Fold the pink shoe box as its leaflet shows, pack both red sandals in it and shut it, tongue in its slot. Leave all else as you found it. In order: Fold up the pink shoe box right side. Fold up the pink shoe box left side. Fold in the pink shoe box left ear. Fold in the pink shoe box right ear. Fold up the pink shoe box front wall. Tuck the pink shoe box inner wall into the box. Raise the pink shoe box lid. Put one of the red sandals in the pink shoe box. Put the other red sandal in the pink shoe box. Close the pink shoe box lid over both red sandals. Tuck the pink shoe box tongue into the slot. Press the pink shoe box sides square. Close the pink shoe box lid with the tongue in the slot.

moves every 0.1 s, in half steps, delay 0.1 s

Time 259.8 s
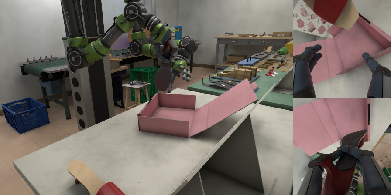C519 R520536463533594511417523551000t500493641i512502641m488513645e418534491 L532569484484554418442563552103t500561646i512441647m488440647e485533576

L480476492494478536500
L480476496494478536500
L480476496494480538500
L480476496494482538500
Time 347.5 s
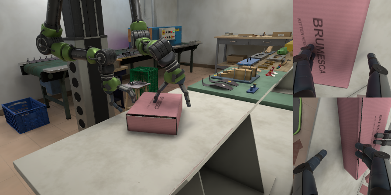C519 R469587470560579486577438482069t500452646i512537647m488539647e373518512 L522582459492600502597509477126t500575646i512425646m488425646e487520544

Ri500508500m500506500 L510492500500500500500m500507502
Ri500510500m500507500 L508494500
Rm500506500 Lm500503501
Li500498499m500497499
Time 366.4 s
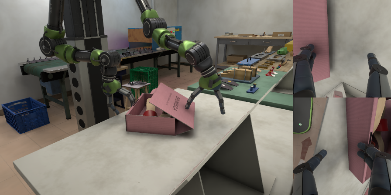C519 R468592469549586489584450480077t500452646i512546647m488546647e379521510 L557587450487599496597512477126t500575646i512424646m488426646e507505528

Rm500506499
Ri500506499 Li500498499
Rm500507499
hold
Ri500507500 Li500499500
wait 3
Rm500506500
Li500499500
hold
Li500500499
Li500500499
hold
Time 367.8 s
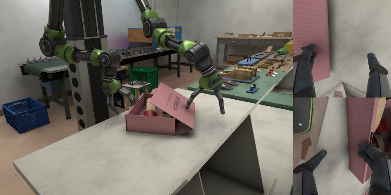C519 R468592469549586489584450480078t500452646i512547647m488547646e379521510 L557587450487599497597512477126t500575646i512425646m488426646e507505528

hold
hold
Li500500501
hold
Li500501501
hold
Rm500505501
hold
Ri500505499
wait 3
Rm500506499
hold
Ri500505500 Li500502501
hold
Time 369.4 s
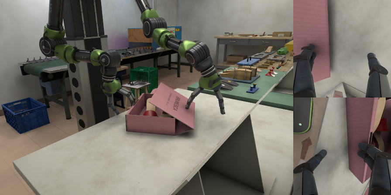C519 R468592469549586488584450480078t500452646i512547646m488547647e379521510 L557587450487599497597512477126t500575646i512425646m488426646e507504528

hold
Rm500507499
hold
Ri500505501
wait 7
Rm500505500 Li500502501
hold
hold
hold
hold
hold
hold
Ri500505499 Li500502500
hold
hold
hold
Ri500504500
hold
Li500502501
hold
Rm500504500 Li500503502
hold
hold
hold
hold
hold
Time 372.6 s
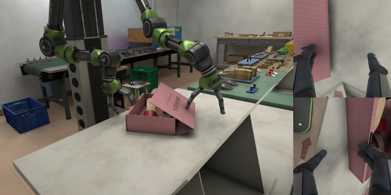C519 R468592469549586488584450480078t500452646i512547647m488547647e379521510 L557587450487599497597512477126t500575646i512426647m488426646e507504528

hold
Li500502501
hold
hold
hold
hold
hold
Rm500504501
hold
hold
Rm500504500
hold
hold
hold
Ri500504501
hold
Rm500504499 Li500502500
Ri500504500
hold
hold
hold
hold
Ri500504499 Li500501501
hold
hold
hold
Li500502501
Rm500505500
hold
Ri500505500
Li500501501
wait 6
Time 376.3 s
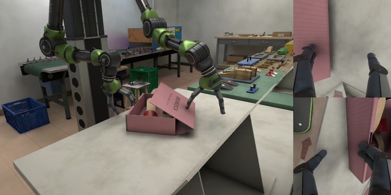C519 R468592469549586488584450480078t500452646i512547647m488547647e379521509 L557587450487599497597512477126t500575646i512426647m488426646e507504528

hold
hold
hold
hold
Rm500504501
Li500501500
hold
Rm500504500
hold
Ri500504500
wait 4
Rm500504499
hold
hold
Li500500501
hold
hold
hold
Li500500499
hold
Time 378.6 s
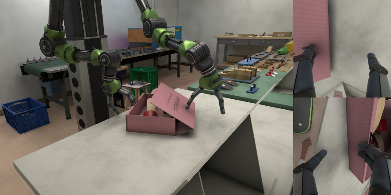C519 R468592469549586489584450480078t500452646i512547647m488547646e379521510 L557587450487599497597512477126t500575646i512426647m488426646e507504528

hold
Ri500503500
Rm500503500
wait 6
Li500500501
hold
hold
hold
hold
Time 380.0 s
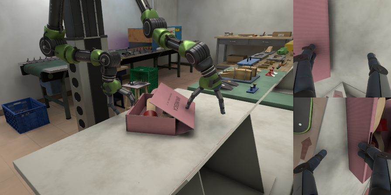C519 R468592469549586488584450480078t500452646i512547647m488547646e379521510 L557587450487599497597512477126t500575646i512426647m488426646e507504528

hold
hold
hold
Li500500499
hold
hold
hold
Rm500503501
hold
hold
Li500500501
Ri500504500m500504500
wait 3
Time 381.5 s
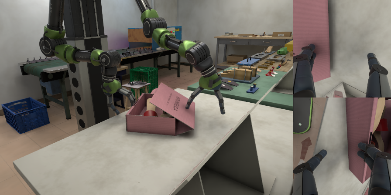C519 R468592469549586488584450480078t500452646i512547647m488547647e379521510 L557587450487599497597512477126t500575646i512426647m488426646e507505528

Rm500504499
hold
hold
hold
hold
hold
hold
hold
Li500499499
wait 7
Li500500501
L494502504
L492490506500500498500
Rm500504500 L486478506500500502500
L474470508504500508500
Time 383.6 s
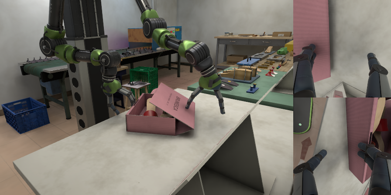C519 R468592469549586489584450480078t500452646i512547647m488547646e379521509 L556586450487599497597512477126t500575646i512426647m488426646e506506529

L460464510508500514500
L446460512510500522500
Rm500502500 L434456514512500528500i500500499
L426452516512502532500
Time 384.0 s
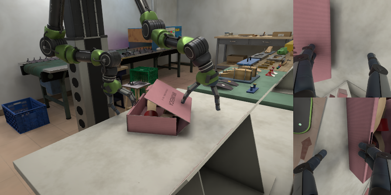C519 R468592469549587489584450480080t500452646i512548647m488549647e379521509 L551581451480598500595520478126t500575646i512426647m488426647e505507530

Ri500501500m500501500 L418456520514502530500
L410466524512502522500
L412484524508502512500
Rm500500499 L422502520504502502500
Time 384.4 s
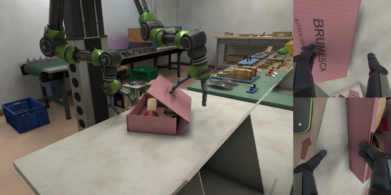C519 R468592469549587489584450480080t500452646i512549647m488549647e379521509 L537574454464593507591537479126t500575646i512426646m488426647e503508531

Ri500500499 L438514514500500492500
Rm500499500 L452520510496500484500
L460524510494500480500
Ri500499500m500499501 L464522510494500480500
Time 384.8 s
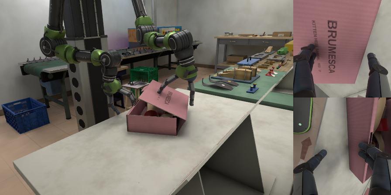C519 R468592469549586489584450480079t500452646i512548646m488548646e379521509 L526575457466594508591535479126t500575646i512426646m488426647e496514536

L468520510496500482500
Ri500499501 L476514508496500484500
L482512506498500488500
L490508504498500492500t500499500
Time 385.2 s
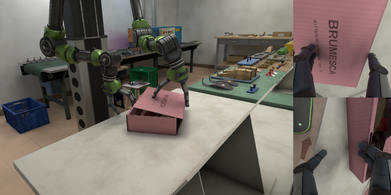C519 R468592469549587489584450480078t500452646i512547646m488547647e379521509 L520579458477597506595524478126t500576645i512426646m488426647e490518541

L494506504498500494500
Lt500498500
hold
hold
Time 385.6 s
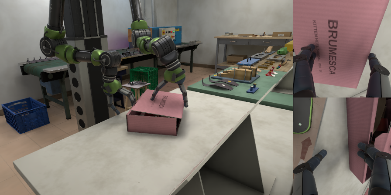C519 R468592469549587489584450480078t500452646i512547647m488547647e379521509 L519580458482598504596519478126t500576645i512426646m488426647e488519542

L496500504
L494502504500500498500t500498501
L492504504500500494500
L492504504498500494500
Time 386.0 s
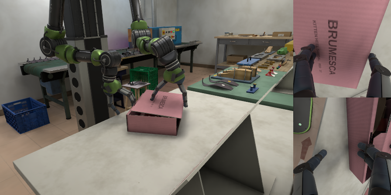C519 R468592469549587489584450480078t500452646i512546647m488547647e379521509 L519580458482598504596518478126t500576645i512426646m488426647e488519543

hold
Rm500501500
Rm500501499
Lt500497501
Lt500497502
hold
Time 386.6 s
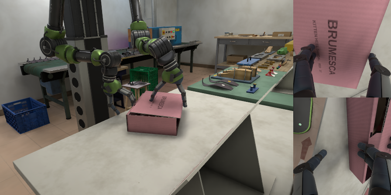C519 R468592469549587489584450480078t500452646i512546647m488547646e379521509 L518581458485599504596516478126t500575645i512426646m488426646e487519544

Ri500501500m500500501 L498500504
L496500504500500498500
R500498504 L494500506t500497501
L492500506
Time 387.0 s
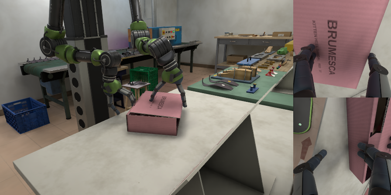C519 R468592469549587489584450480077t500452646i512546647m488546647e379521509 L518581459485599504596515478126t500575646i512426646m488426646e487519544

R502498504m500501500 L492500506
L490500506
R504500502i500503500 L490502506t500496501
Rm500503500 L490502504i500500501
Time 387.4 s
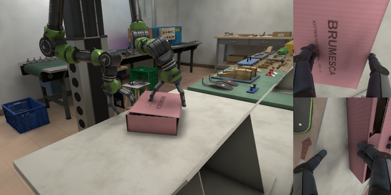C519 R468592469549587488584450480076t500452646i512545647m488545647e379521509 L517581459485599504596515478126t500576645i512426646m488426647e487520544

R504498502i500504499 L492502504t500496502
hold
Lt500495502
Ri500505500m500504500
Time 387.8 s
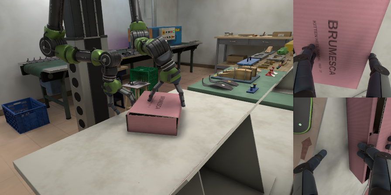C519 R468592469549587488584450480076t500452646i512545646m488545647e379521509 L516581459486599504596515478126t500576645i512426647m488426646e486520545

Rm500504499
Lt500495502
Ri500505500m500505499 Li500501500m500501500
hold
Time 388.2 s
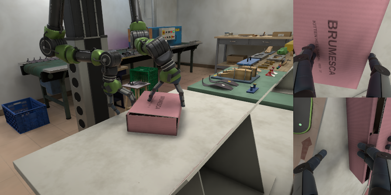C519 R468592469549587488584450480077t500452646i512546646m488546646e379521509 L516581459486599504596515478126t500576645i512426647m488426646e486520545

Ri500505500
Ri500505500 Li500501500m500501501
Rm500504500
Ri500505500 L494502502500500498500
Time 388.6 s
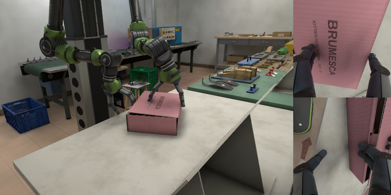C519 R468592469549587489584450480078t500452646i512546646m488547646e379521509 L516581459486599504596515478126t500576645i512426647m488425646e486520545

L492504504t500494503
Ri500506500 L490504504498500496500
L492506504498500494500m500502500
Rm500504501 L494508504498500492500
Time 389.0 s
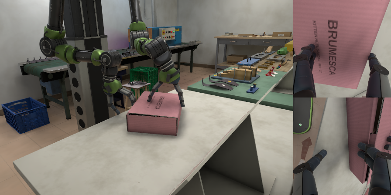C519 R468592469549587489584450480078t500452646i512547647m488547646e379521509 L515581459488599503597512477126t500576645i512426646m488426647e485520546

L496508504498500492500
L496510504498500492500
L496508504498500494500
L496508504m500502501
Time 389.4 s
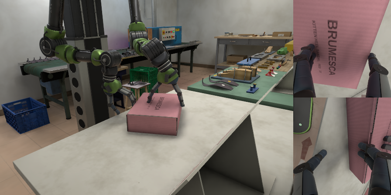C519 R468592469549587488584450480079t500452646i512548647m488548647e379521509 L515582459493600502597508477126t500575646i512425646m488425646e484521546

Ri500504500 Lt500494502i500502501
L496508504500500498500
Lt500494502i500503501m500503502
Rm500503499
hold
R502500502 Li500504502m500504502
R500500502 L498506502
R498500502m500502500
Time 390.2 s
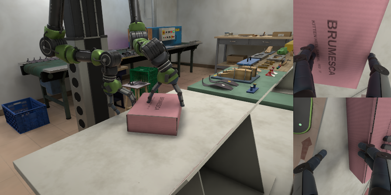C519 R468592469549587488584450480078t500452646i512547647m488548646e379521509 L515582459492600502597508477126t500575646i512425646m488425646e484521546

hold
R498498502i500503499 Lm500505502
R496498502i500502499m500500499 L498506502500500498500i500505502
R494498502m500499500
R490500504i500501500 Lt500495501m500506502
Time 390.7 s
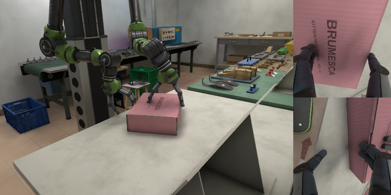C519 R468592469549586488584450480080t500452646i512549646m488549646e379521509 L516582459492600502597508477126t500574646i512425646m488425646e485521546

R486500504i500498501m500499501 Lt500496501i500506502
R480498506i500497501
R478496506i500497500m500499500
R476496506 Lm500507502
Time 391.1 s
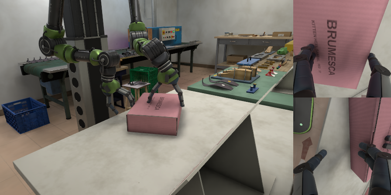C519 R466592470549587489584450480079t500452646i512548647m488548647e377520511 L515582459492600502597509477126t500574645i512425646m488425646e485521546

R482498504 Li500506503
Lt500496502
hold
Lt500496502i500507502
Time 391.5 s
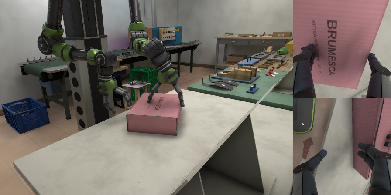C519 R463591470549587489584450480078t500452646i512547646m488547647e375519512 L515582459492600502597509477126t500575645i512425647m488425646e485521546

Lt500496502i500507502
hold
L500506502t500496502m500507503
L502504502
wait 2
L502504500
hold
L504502500500500500500
Li500507503
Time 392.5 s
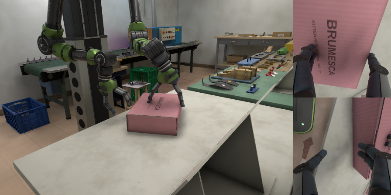C519 R463591470549587488584450480078t500452646i512547646m488547647e375519512 L516582459492600503597508477126t500574646i512426646m488425646e485521546

L506502500t500497501
L506500500500500500500
hold
L504498502500500502500t500499500
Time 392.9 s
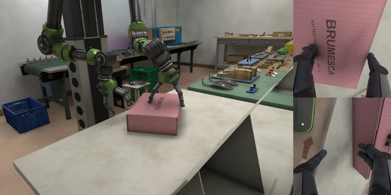C519 R463591470549587489584450480078t500452646i512547646m488547647e375519512 L516582459491600503597510477126t500573647i512428648m488428647e485520545

L504496502t500501500i500504501
L506496502m500504502
L504496502t500502499i500501500m500502501
L502496502500500500500t500502499m500499500
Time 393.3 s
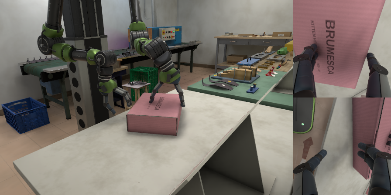C519 R463591470549587489584450480078t500452646i512547646m488547647e375519512 L517581459490599503597511477125t500573647i512431648m488430649e486520545

Li500497499
L500498502i500496498m500497498
Li500496498m500496498
Li500497499
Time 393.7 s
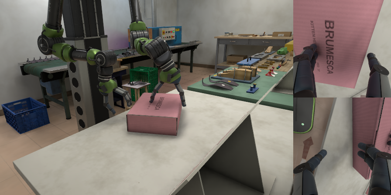C519 R463591470549587489584450480078t500452646i512547646m488547647e375519512 L517581459489599503597511477126t500575646i512428647m488429648e486520545

Rt500498500i500502500m500502500 L500498502
R496490502t500490500i500510500m500510500 L504480502
R494478502t500482500i500519500m500519500 L508458502
R492468502t500476500i500524500m500524500 L510436508
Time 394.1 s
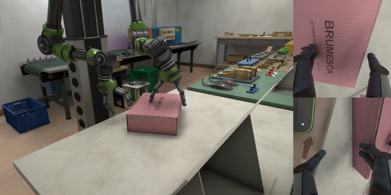C519 R463590470549587489584450480096t500443646i512556647m488556647e375519513 L518578459490599503597511477126t500575646i512426647m488426647e486520545

R494462502i500517500 L506428516
R496462500t500490499i500510499 L504428526
R498460500i500503500 L502432536
R500462498 L502440544
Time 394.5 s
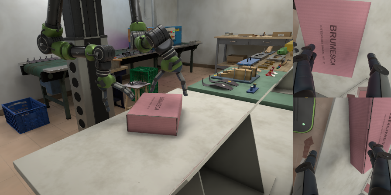C519 R462585470549587489584450480126t500425646i512573646m488574647e374518514 L519568461490599503597511477126t500575646i512426647m488426647e486521546

R500462496 L502448552
R500462494 L502458560
R500462492 L500464568
R500462492 L498470574
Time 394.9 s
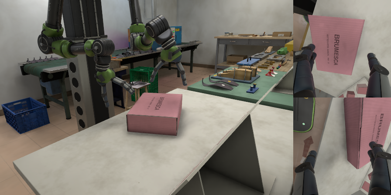C519 R462578469549587489584450480126t500425645i512574647m488574647e375518515 L519559470490599503597511477126t500575646i512426647m488426647e485523552

R500460490 L496474578
R500462488 L494478578
R500462486 L494480576
R500464486 L494484574
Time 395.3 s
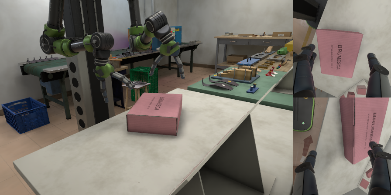C519 R462572467549587489584450480126t500425645i512574647m488574647e377519515 L519555483490599503597511477126t500575646i512426647m488426647e483526561

R502466486 L492488576
R504474488 L494494560
L496496536
hold
